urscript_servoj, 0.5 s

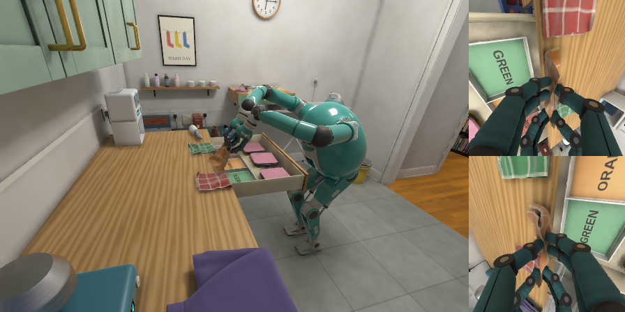R joints 140 31 -103 65 -80 58 55, 687 61 973, 49 16 -86, -86 -11 -51, 1, tips 0 -13 146, 12 4 148, -12 7 147. L joints 114 61 -67 86 -100 73 44, 686 140 974, 49 -17 -85, 85 -10 51, 1, tips 0 17 146, 12 -1 147, -12 0 146. Torso joints 373. Base. Camera 940 1108 1433, -24 -86 -44, -97 25 3
servoj([2.4451, 0.5484, -1.7933, 1.1297, -1.3899, 1.0089, 0.9621]) # right
rq_move(253) # right
set_thumb([0.000, -0.013, 0.146]) # right
set_index([0.012, 0.004, 0.148]) # right
set_middle([-0.012, 0.007, 0.147]) # right
servoj([1.9956, 1.0573, -1.1647, 1.4971, -1.7492, 1.2819, 0.7759]) # left
rq_move(254) # left
set_thumb([0.000, 0.017, 0.146]) # left
set_index([0.012, -0.001, 0.147]) # left
set_middle([-0.012, 0.000, 0.146]) # left
set_torso([0.373])
set_base([0.000, 0.000, 0.0000])

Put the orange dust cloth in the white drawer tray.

servoj([2.4651, 0.5361, -1.7362, 1.0357, -1.2848, 1.1462, 0.8557]) # right
rq_move(255) # right
set_thumb([0.000, 0.010, 0.135]) # right
set_index([0.012, -0.014, 0.138]) # right
set_middle([-0.012, -0.010, 0.139]) # right
servoj([2.0643, 1.0233, -1.1510, 1.4125, -1.6550, 1.4109, 0.7275]) # left
rq_move(255) # left
set_thumb([0.000, -0.003, 0.136]) # left
set_index([0.012, 0.015, 0.139]) # left
set_middle([-0.012, 0.015, 0.138]) # left
